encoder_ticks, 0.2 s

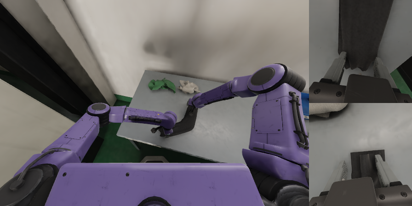R joints 109 23 14 95 -116 -26 123, 558 -306 830, 41 -13 -90, -31 -95 0, 63. L joints 63 6 78 93 -90 -93 42, 341 -76 827, 0 0 -100, -98 -21 0, 61. Torso joints 840. Base. Head 0 57. Camera 120 -1 1542, 54 0 -84, 0 -100 0
3288,2309,2208,3124,728,1750,3447,63,2768,2121,2938,3106,1020,990,2529,61,840,0,0,2048,2048,2700

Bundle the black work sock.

3363,2302,2174,3184,760,1766,3422,63,2799,2139,2959,3148,1064,952,2557,65,840,0,0,2048,2048,2700
